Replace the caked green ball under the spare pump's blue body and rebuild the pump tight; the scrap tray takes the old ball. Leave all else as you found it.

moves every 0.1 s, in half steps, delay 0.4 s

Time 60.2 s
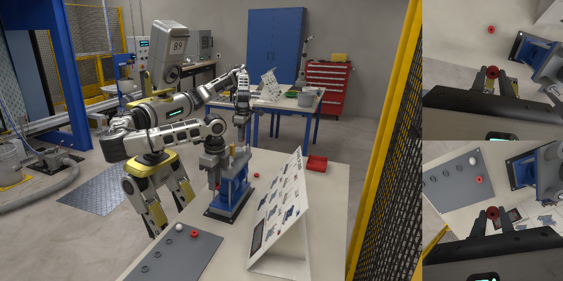C523 R499633435500600501562499578028e427586425 L537637551499600500440500420027e542569622

R506596502498518499500 L501588498498542499500
R504564501500510500500 L501556498498520499500
R502536501 L501532498500508500500
R499520502 L500520500e502516497
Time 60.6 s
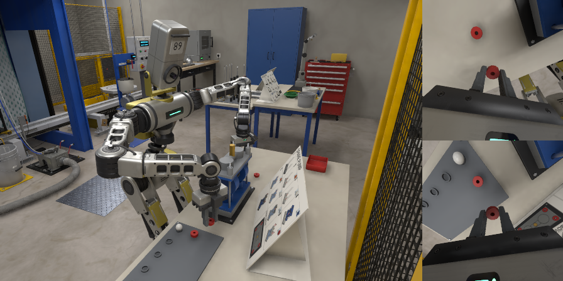C523 R498662430500600500584500555028e428597425 L538665554500600500403500478027e546584619

R500508500 Le500512500
L500502500
hold
hold
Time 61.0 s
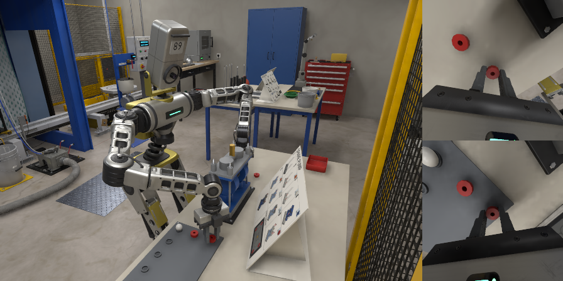C523 R499675431499600500587500548028e429601426 L539676554500600500400500492027e547588617

R500500500500500500517 L498500499500500500518
hold
L500500500
hold
R499490502 L500494500
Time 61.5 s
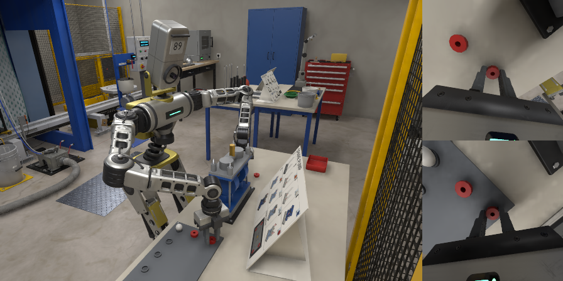C523 R498676430500600500587500549028e429601426 L539677554500600500400500492027e547589617

R499472502 L501480498
R497454501 L503450499
R497444501 L502408501
R497446501500504500500 L498378499500506500500
